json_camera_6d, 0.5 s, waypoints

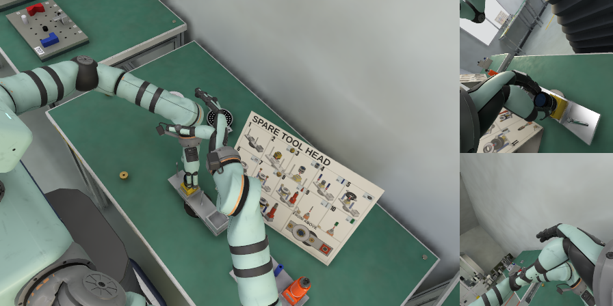R -86 -84 722, -86 -46 22, 51 -74 44, 81, tips 13 -10 103, 18 89 104, 3 90 105. L -119 72 1097, -10 55 83, -28 -81 51, 37, tips 16 -15 104, 20 -63 104, 7 -67 105. Base. Camera 1080, 10 -55 -83
{"right": {"position": [-0.086, -0.084, 0.722], "rotation": [0.035, -0.490, -0.871, 0.509, -0.741, 0.438], "gripper": 0.081, "thumb": [0.013, -0.010, 0.103], "index": [0.018, 0.089, 0.104], "middle": [0.003, 0.090, 0.105]}, "left": {"position": [-0.119, 0.072, 1.097], "rotation": [-0.955, 0.180, -0.236, -0.280, -0.813, 0.511], "gripper": 0.037, "thumb": [0.016, -0.015, 0.104], "index": [0.020, -0.063, 0.104], "middle": [0.007, -0.067, 0.105]}, "base": [0.000, 0.000, 0.000]}

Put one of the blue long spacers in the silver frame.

{"right": {"position": [-0.086, -0.084, 0.721], "rotation": [0.035, -0.490, -0.871, 0.509, -0.741, 0.437], "gripper": 0.081, "thumb": [0.013, -0.010, 0.103], "index": [0.018, 0.089, 0.104], "middle": [0.003, 0.090, 0.105]}, "left": {"position": [-0.117, 0.058, 1.074], "rotation": [-0.955, 0.180, -0.235, -0.279, -0.812, 0.512], "gripper": 0.043, "thumb": [0.012, -0.012, 0.105], "index": [0.020, -0.067, 0.105], "middle": [0.006, -0.067, 0.105]}, "base": [0.000, 0.000, 0.000]}
